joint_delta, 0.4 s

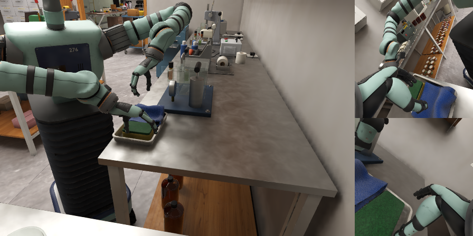R joints 104 37 -91 97 -139 38 -118, 539 106 54, 5 30 -95, 74 63 24, 81, tips 13 -10 103, 18 88 105, 3 90 106. L joints 117 94 -100 130 134 -50 -13, 408 182 126, 0 0 -100, -29 96 0, 46, tips 13 -10 105, 18 -68 105, 3 -69 105. Torso joints 183. Camera 1082 -151 427, -71 52 -48, 58 82 3

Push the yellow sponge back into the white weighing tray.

R475489499494464499515500t500500501i500501499m500500500 L500500500500500500500501t500500500i500500500m500500500
